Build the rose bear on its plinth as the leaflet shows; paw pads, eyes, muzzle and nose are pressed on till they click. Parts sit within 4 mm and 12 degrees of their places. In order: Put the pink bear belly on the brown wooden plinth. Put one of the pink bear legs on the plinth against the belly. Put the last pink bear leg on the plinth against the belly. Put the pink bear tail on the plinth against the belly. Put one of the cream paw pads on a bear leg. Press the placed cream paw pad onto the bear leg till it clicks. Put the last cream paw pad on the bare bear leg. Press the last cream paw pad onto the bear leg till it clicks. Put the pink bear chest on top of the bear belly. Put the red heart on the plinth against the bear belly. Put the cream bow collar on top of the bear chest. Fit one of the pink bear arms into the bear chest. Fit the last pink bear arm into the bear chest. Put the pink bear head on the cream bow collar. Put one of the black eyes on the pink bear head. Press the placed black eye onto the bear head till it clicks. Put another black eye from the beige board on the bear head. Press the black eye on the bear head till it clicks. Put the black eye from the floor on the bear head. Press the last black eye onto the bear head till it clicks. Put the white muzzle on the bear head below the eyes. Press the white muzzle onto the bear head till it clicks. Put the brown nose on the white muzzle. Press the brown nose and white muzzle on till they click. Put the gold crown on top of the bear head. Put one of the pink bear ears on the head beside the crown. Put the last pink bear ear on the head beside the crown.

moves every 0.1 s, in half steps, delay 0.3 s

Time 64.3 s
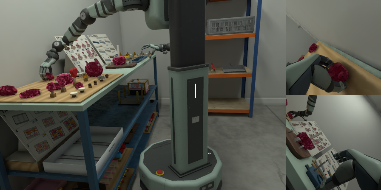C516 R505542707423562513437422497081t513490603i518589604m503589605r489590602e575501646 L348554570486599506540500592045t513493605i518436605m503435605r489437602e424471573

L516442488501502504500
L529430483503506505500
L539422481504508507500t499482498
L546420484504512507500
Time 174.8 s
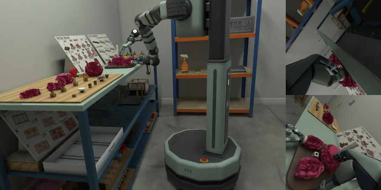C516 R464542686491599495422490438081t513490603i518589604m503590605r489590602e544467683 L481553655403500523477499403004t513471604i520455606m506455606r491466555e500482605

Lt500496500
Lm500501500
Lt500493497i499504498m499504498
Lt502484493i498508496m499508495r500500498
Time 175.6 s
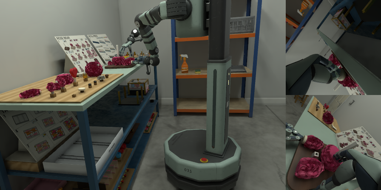C516 R464542686491599495422490438081t513490603i518589604m503590605r489590602e544467683 L480553655403500523477499403000t513464603i520460605m505460604r491466554e500482605

L496500499r500500498
Lr500500498
Lr500500498
Lr500500498
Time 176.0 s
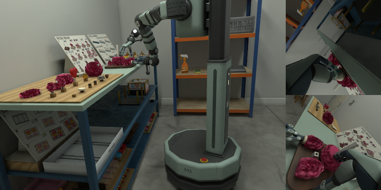C516 R464542686491599495422490438081t513490603i518589604m503590605r489590602e544467683 L480553656403500523477499403000t512461603i519459605m505460604r491466552e500481605

Lr500499498
Lr500499498
L496500499
Lr500499499
L494500499r500499499
Rm501493502 L492500500i497512494
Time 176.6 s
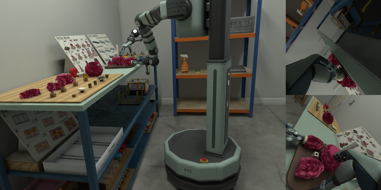C516 R464542686491599495422490438081t513490603i518589604m503590605r489590602e544467683 L480553656403500523477499403000t513461603i519459605m505460604r491465548e500481605

L490500500
Li497512494
hold
hold
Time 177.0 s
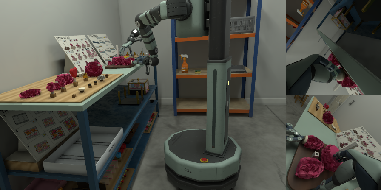C516 R464542686491599495422490438081t513490603i518589604m503590605r489590602e544467683 L479553656403500523477499403000t512461603i519460605m505460604r491464547e500481605

L495498497t503483491i498509496m499508495
Rm501492502 L499498496t501498498i501495501m500496499r500501503
Lt500518502i501481502m501482501r500501504
L500500498t500524503i500481501m501477502r500503506
Lt500523502i500483500r500502506
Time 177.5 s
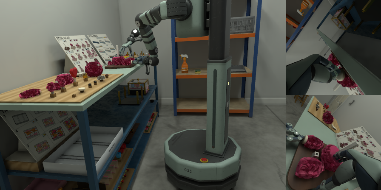C516 R464541686491599495422490438081t513490603i518589604m503590605r489590602e544467683 L479553656403500523477499403000t512460602i520460605m504460604r491464547e500481605

Lt500514501i499487499r500501504
Rm500493501 Li499494500m500497500
Lt500502500r500499501
L496500499
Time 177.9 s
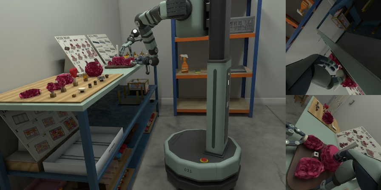C516 R464541686491599495422490438081t513490603i518589604m504589605r489590602e544467683 L479553656403500523477499403029t513482605i520441606m505438606r492467554e500481605

L492500500
L490498500
Rm500494502 L490500500
L492500502
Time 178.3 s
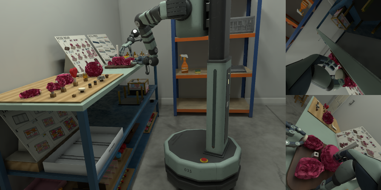C516 R464542685491599495422490438081t513490603i518589604m503589605r489590602e544467683 L479553656403500523477499403036t513485605i519436606m505437605r491466555e500481605

L498500500
hold
hold
Lt500498500i500503500m500502500
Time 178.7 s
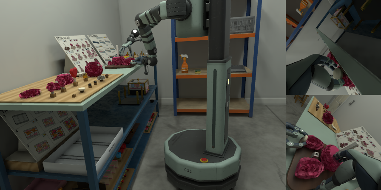C516 R464542686491599495422490438081t513490603i518589604m503590605r489590602e544467683 L477553656403500523477499403036t513485605i519437606m505437605r491466555e500480605

Lt500494500i500506500m500505500
Li500506500m500505500
Lt500495500i500507500m500506500
Lt500501500i500502500m500506500
Lt500497499i500503499m500501499
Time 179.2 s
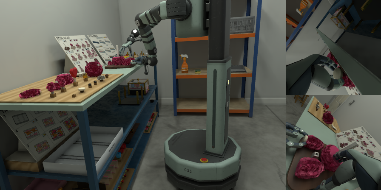C516 R464542686491599495422490438081t513490603i518589604m503590605r489590602e544467683 L477553656403500523477499403032t513483605i519439606m505439605r491466555e500480605

Lt501490498i500505498m500503498r500500499
Lt501483496i500507498m500504498r500500497
Lt501483496i499507498m500506498
hold
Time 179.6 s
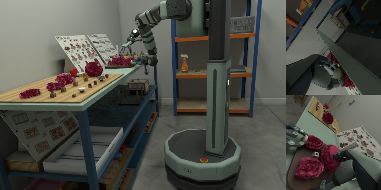C516 R464542686491599495422490438081t513490603i518589604m503590605r489590602e544467683 L477553656403500523477499403028t513483605i520443606m505443606r491466555e500480605

Li499508498m499507497r500500498
Lr500500498
Lr500500498
Rm501494502
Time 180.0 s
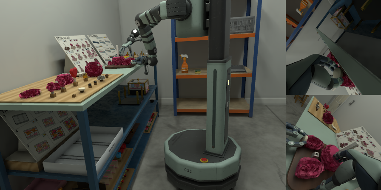C516 R464542686491599495422490438081t513490603i518589604m503590605r489590602e544467683 L477553656403500523477499403026t512481604i520443605m506442605r492466553e500480605

Lm500507498r500500498
hold
L502500498
L503500495t502485496r500499498
L503500495
L503500497
hold
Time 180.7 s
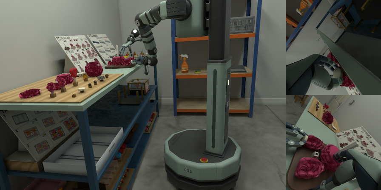C516 R464542686491599495422490438081t513490603i518589604m504590605r489590602e544467683 L477553656403500523477499403025t512481604i520443605m505443605r492466549e500481605

Rm500493502 L502498498i498508498m500506498r500499499
hold
hold
L505500497
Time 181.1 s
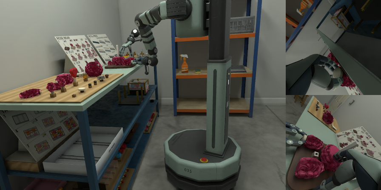C516 R464542686491599495422490438081t513490603i518589604m504590605r489590602e544466683 L478553656403500523477499403025t512480604i520443605m505443605r491465548e500481605

R508516498 L511500495
R508518498 L515500495
R505518497 L515500495
L512500497
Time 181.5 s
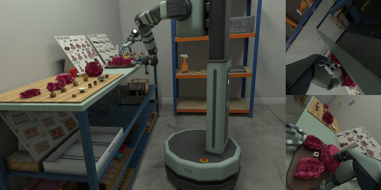C516 R464541686491599495422490438081t513490603i518589604m504590605r489590602e544466683 L478553655403500523477499403025t513480604i520443605m505443605r491464547e500481605

R505520497 L508500498
L500500500
Rm500494502 L494500501
L490500500
